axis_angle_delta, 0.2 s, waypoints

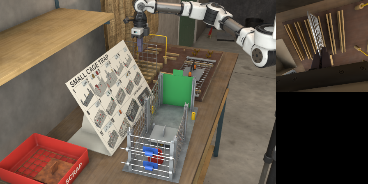R 832 -63 146, 1 0 -100, 1 -100 0, 3. Base. Camera 265 1237 732, 35 -78 -51, -92 -40 -2

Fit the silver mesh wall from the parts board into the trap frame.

position: 0.0 0.0 0.6; rotation: 0.00 0.99 0.10 0.1; gripper: 0.0
base: 0.0 0.0 0.0
